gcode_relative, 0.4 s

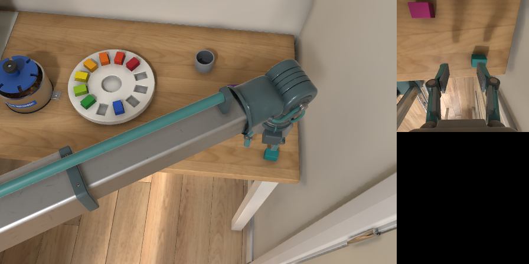R 526 -787 63, 0 1 -100, -6 -100 -1, 48. Base. Camera 185 -641 801, 43 -1 -90, 7 -100 4

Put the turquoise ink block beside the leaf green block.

G91 G1 X-4.2 Y-18.5 Z-5.8 A-0.4 B0.2 C-2.5 S48.1
